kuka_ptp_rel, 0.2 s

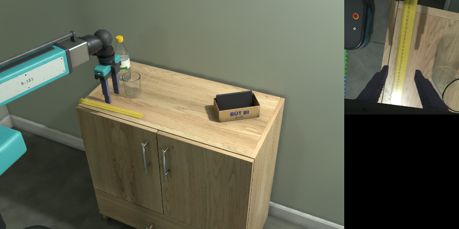R joints 14 86 67 1 -87 73, 619 -117 873, 0 -1 -100, 100 4 0, 60. Torso joints 653. Camera -553 -1040 1943, 68 38 -63, 45 -89 -4

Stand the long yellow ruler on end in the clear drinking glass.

PTP_REL {A1 -0.27, A2 -0.79, A3 -1.1, A4 0.39, A5 0.96, A6 0.24}
